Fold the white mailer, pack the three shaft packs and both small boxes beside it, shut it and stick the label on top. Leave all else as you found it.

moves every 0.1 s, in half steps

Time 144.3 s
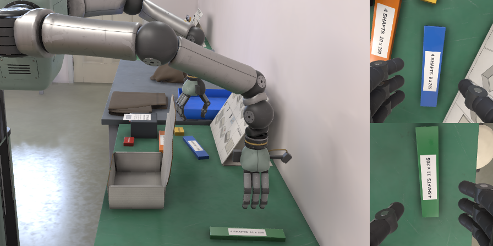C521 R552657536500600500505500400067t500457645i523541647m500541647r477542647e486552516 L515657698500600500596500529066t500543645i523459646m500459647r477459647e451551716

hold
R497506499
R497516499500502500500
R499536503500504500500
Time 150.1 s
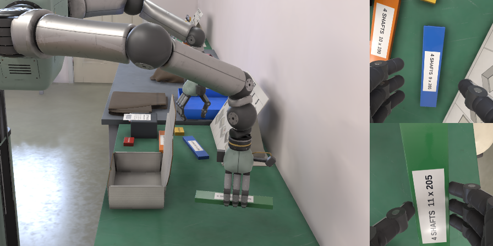C521 R538658535501600500483500401038t500472644i523527647m500527647r477528646e482551503 L515657698500600500596500529066t500543645i523459646m500459647r477459647e451551716

R386488481500536500500
R386490484501536502500
R381490484501538502500
R384490485501538502500
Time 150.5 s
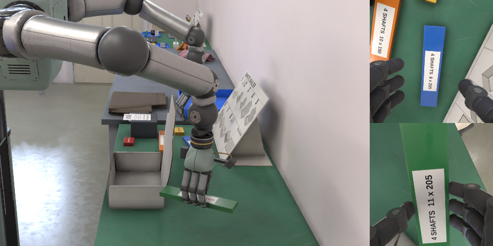C521 R514657531501600500457500410038t500472644i523527647m500527647r477528646e471550483 L515657698500600500596500529066t500543645i523459646m500459647r477459647e451551716

R383492483501538502500
R383492483501538502500
R382492481501538502500
R386492484501536502500
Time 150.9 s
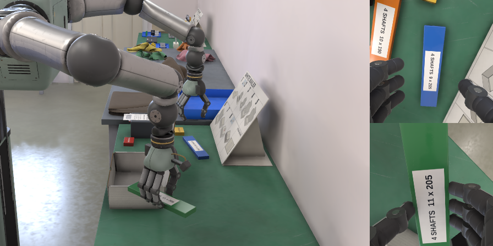C521 R488656528501600500433501426038t500472644i523527647m500527647r477528646e459552469 L515657698500600500596500529066t500543645i523459646m500459647r477459647e451551716

R393494493501536502500e463502466
R404494508501536502500
R425494530500532500500
R445496554498528501500
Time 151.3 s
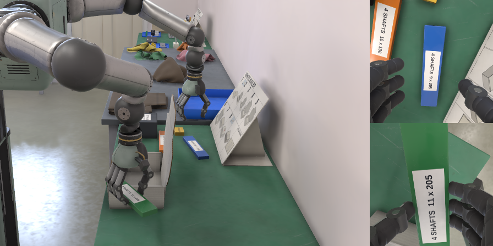C521 R470655531501600500416501446038t500472644i523527647m500527647r477528646e454554465 L515657698500600500596500529066t500543645i523459646m500459647r477459647e451551716

R472498580499526503500
R488498601501526502500
R497498614500524500500
R499498620500522500500e589492626
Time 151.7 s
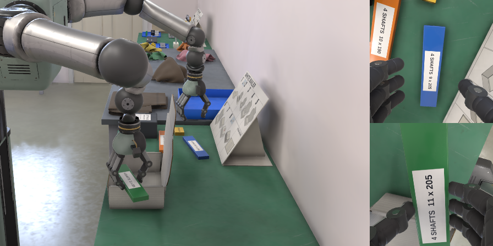C521 R468656553500600499408500462038t500472644i523527647m500527647r477528646e471556483 L515657698500600500596500529066t500543645i523459646m500459647r477459647e451551716

R499498617503522501500e571480630
R500498615502524499500e555488627
R500498615502524499500e543498625 Le506502494
R500498615502522499500e531490625
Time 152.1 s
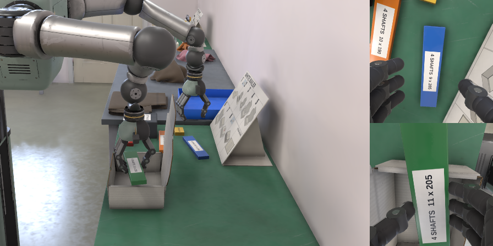C521 R468657579500600500402500479038t500472644i523527647m500527647r477528646e485554512 L515657698500600500596500529066t500543645i523459646m500459647r477459647e451551716

R502498609502522499500e519494616
R501498600502520499500e509504598
R499498576501514502500e503510574
R498496545501510502500e499508544
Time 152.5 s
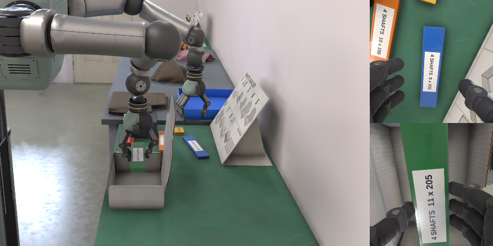C521 R469657599499600499400499491038t500472644i523527647m500527647r477528646e488554534 L515657699500600499596500529066t500543645i523459646m500459647r477459647e451551716

R498496517e499504519
Re500496504
hold
R497494499
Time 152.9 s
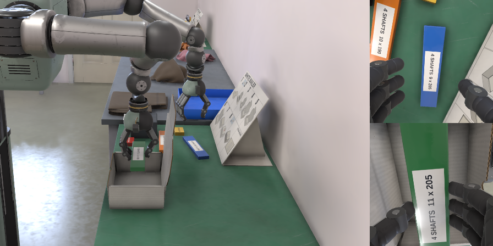C521 R469658600499600500400499493038t500472644i523527647m500527647r477528646e488554537 L515657698500600500596500529066t500543645i523459646m500459647r477459647e451551716

R498494501502500499500
hold
R498500497
R496510497
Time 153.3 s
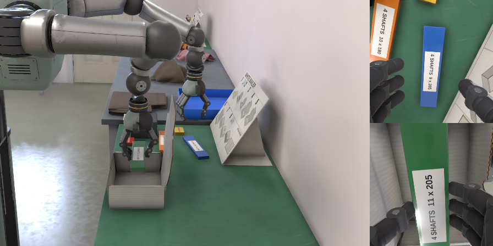C521 R469658600500600500400500493038t500472644i523527647m500527647r477528646e488555537 L515657698500600500596500529066t500543645i523459646m500459647r477459647e451551716

R497528499
R497548504
R497564504499498498500
R496570505
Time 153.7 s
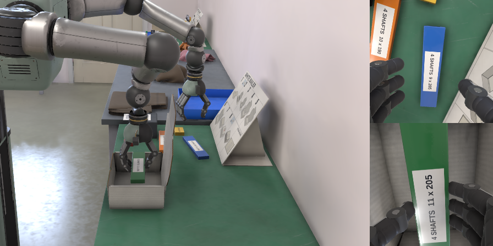C521 R468671601500600499400500492038t500472644i523527647m500527647r477528646e487562539 L515657698500600500596500529066t500543645i523459646m500459647r477459647e451551716

R496566505
R497556502
R497540499
R497528499
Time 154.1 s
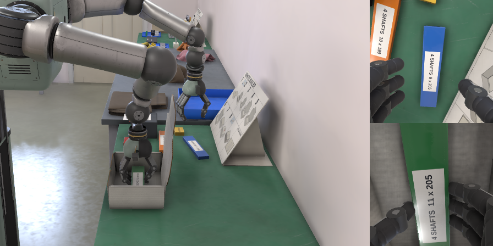C521 R468683602500600500400500492038t500472644i523527647m500527647r477528646e485571542 L515657698500600500596500529066t500543645i523459646m500459647r477459647e451551716

R500518500
R499510498
hold
R498498497
hold
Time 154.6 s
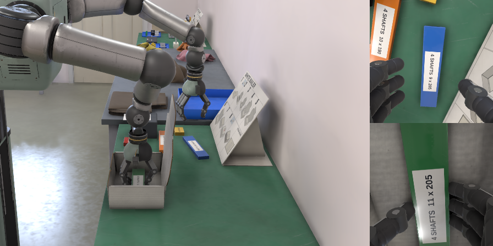C521 R468685602500600500400500492038t500472644i523527647m500527647r477527646e485573542 L515657698500600500596500529066t500543645i523459646m500459647r477459647e451551716

hold
R499502498t500519494i500488497m500488497r500489497
Rt500507498i500496499m500496499r500496499
R496500497t500499500i500501500m500501500r500501500
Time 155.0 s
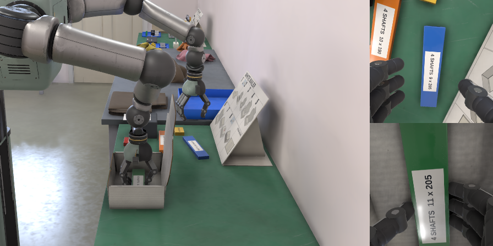C521 R468685602500600500400500492039t500471645i523528647m500528647r477528646e485574542 L515657698500600500596500529066t500543645i523459646m500459647r477459647e451551716

hold
Ri500501500m500501500r500501500
Rt500500499i500501500m500501500r500501500
Rt500498500i500503500m500503500r500503500
Rt500493500i500508500m500508500r500507500
Rt500490500i500512500m500512500r500509500
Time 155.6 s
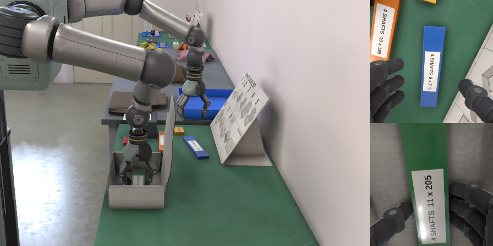C521 R468685602500600500400500492045t500467644i523531647m500531646r477531646e485574542 L515657698500600500596500529066t500543645i523459646m500459647r477459647e451551716

Rt500492500i500512500m500512500r500508500
Ri500509499m500510499
Rt500498500r500502500
Ri500501500m500502500
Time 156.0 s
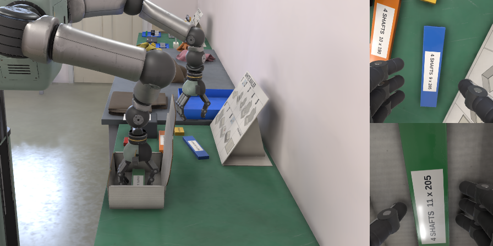C521 R468685602500600500400500492065t500460644i523542646m500543646r477538646e485574542 L515657698500600500596500529066t500543645i523459646m500459647r477459647e451551716

Ri500497501m500497501
R499496498i500496501m500495501
R499486498i500496500
R499468498
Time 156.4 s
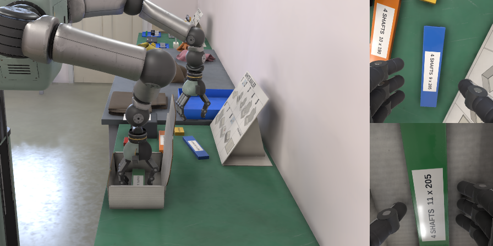C521 R468683602500600500400500492061t500460644i523539647m500539647r477538646e485573542 L515657698500600500596500529066t500543645i523459646m500459647r477459647e451551716

R499442498e509460495
R497420499e511444491
R499410494e510440485
R497412483e509442475
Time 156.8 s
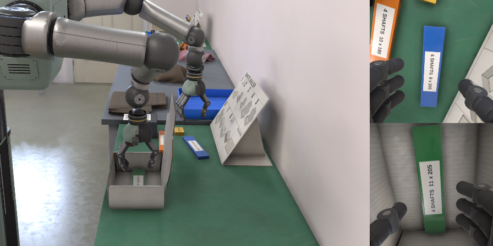C521 R468666601501600500400501492061t500460644i523538646m500539647r477538646e487562540 L515657698500600500596500529066t500543645i523459646m500459647r477459647e451551716

R499426462e506448458
R501442437
R504460408
R504476388
